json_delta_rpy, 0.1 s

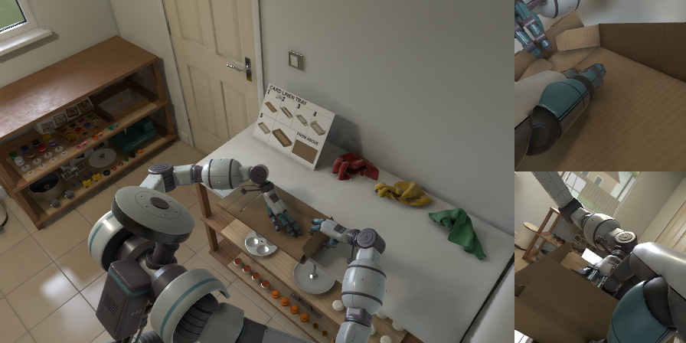R 698 -202 871, -2 49 -87, -4 87 49, 49, tips 21 23 153, 30 93 155, 6 93 154. L 699 25 764, -1 -20 -98, 12 97 -20, 36, tips 73 -128 92, 38 -178 119, 6 -190 125. Base. Camera -144 -809 2293, 47 53 -71, 71 -70 -6

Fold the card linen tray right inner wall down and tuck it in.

{"right": {"position": {"x": -0.4, "y": -0.5, "z": 1.3}, "rotation": {"roll": 0.9, "pitch": 0.1, "yaw": 0.0}, "grip": 0.46, "thumb": {"thumb_x": 0.0, "thumb_y": -1.0, "thumb_z": -0.5}, "index": {"index_x": -0.3, "index_y": 1.8, "index_z": 0.4}, "middle": {"middle_x": 0.0, "middle_y": 1.7, "middle_z": 0.1}}, "left": {"grip": 0.17}}
